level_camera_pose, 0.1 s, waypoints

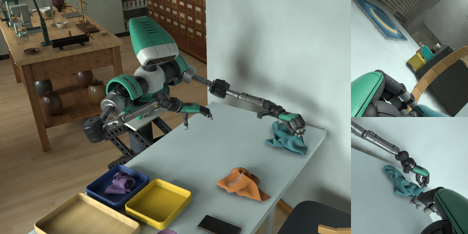R 54 871 1569, 29 95 10, 90 -31 30, 96, tips 15 -12 123, 21 106 124, 4 106 125, -13 107 122, -28 105 102. L 543 987 1595, 39 74 -55, -37 68 64, 0, tips 16 -44 123, 22 -60 126, 4 -49 123, -13 -50 122, -27 -52 109. Base. Camera 1075, -3 47 88, 100 6 0
R513718642529595510590469530096t500500500i500500500m500500500r500500500l500500500 L636747649539574445463568564000t500500500i500500500m500500500r500500500l500500500 B500500500

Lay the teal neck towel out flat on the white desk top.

R513718642529595509590469530096 L632739651541571443465571561000t502479490i498518493r500499500
